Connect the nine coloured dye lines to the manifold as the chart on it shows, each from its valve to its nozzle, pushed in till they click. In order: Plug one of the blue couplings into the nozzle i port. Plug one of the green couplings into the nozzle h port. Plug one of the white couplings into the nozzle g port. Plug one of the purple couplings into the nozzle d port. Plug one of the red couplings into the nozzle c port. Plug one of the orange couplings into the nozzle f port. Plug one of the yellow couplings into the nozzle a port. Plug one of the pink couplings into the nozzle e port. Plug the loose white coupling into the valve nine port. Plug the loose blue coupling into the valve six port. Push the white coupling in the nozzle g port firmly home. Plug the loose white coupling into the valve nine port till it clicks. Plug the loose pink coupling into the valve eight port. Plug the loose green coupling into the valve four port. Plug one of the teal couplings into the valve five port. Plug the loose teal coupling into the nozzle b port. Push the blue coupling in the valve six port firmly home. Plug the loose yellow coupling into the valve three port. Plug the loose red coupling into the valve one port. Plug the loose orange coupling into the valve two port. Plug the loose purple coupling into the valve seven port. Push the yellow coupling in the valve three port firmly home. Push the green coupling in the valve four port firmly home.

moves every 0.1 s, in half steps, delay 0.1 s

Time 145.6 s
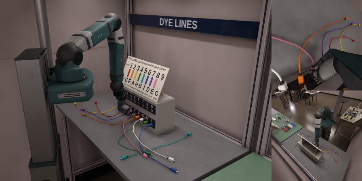C519 R485667612575566508441560553000t520539623i516560625m506545562e463526592

hold
hold
hold
hold
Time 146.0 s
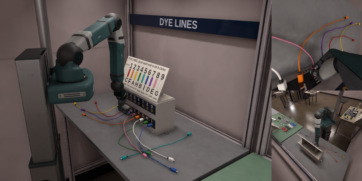C519 R486667613575566508441560553000t521539623i516560625m506545562e463525592

hold
R507500504t499515494i503482493
R504500500t500501500i500499500
R503500499t500498500i500502500
R501500498t500496500i500504500
hold
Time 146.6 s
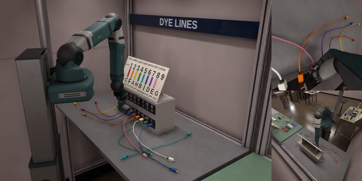C519 R486667613575566509441560554002t521537623i515563626m506545562e463525592

R495498497
R478490489500496500500t499497501m500500502
R464480478500494500500t497496501m500497504
R471466455504502500500t496496501m500499505
